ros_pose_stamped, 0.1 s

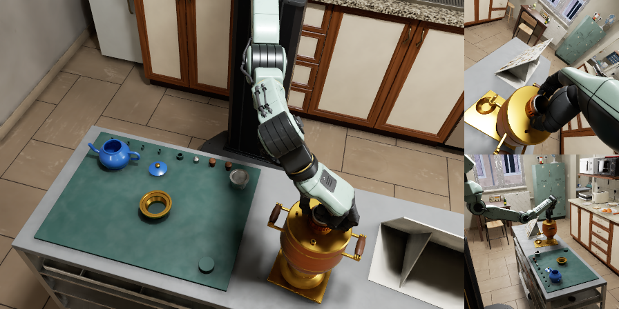R 725 357 285, 0 0 -100, 6 100 0, 54, tips 20 20 149, 31 92 150, 8 93 150, -13 48 73. Base. Camera 1274 298 1093, -61 -18 -77, -33 94 4
pose: {position: {x: 0.7249, y: 0.3575, z: 0.2845}, orientation: {x: -0.028, y: -1.000, z: -0.001, w: 0.001}}
gripper: {position: 0.0538}
thumb: {thumb_x: 0.0197, thumb_y: 0.0200, thumb_z: 0.1485}
index: {index_x: 0.0306, index_y: 0.0922, index_z: 0.1498}
middle: {middle_x: 0.0083, middle_y: 0.0935, middle_z: 0.1500}
ring: {ring_x: -0.0133, ring_y: 0.0484, ring_z: 0.0729}
base: {forward: 0.0000, left: 0.0000, turn_left: 0.000}

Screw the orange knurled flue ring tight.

pose: {position: {x: 0.7246, y: 0.3573, z: 0.2848}, orientation: {x: -0.039, y: -0.999, z: -0.001, w: 0.001}}
gripper: {position: 0.0391}
thumb: {thumb_x: 0.0206, thumb_y: 0.0311, thumb_z: 0.1467}
index: {index_x: 0.0299, index_y: 0.0855, index_z: 0.1492}
middle: {middle_x: 0.0082, middle_y: 0.0861, middle_z: 0.1483}
ring: {ring_x: -0.0133, ring_y: 0.0496, ring_z: 0.0702}
